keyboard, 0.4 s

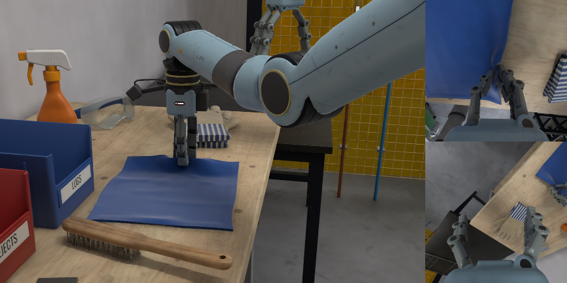R 146 192 1036, 0 100 0, -83 0 -55, 104. L -56 371 893, -1 100 -3, 12 3 99, 4. Camera 398, 0 35 94, 100 0 0

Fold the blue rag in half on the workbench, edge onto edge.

L> a4 r24 s34 i15 l2 x4
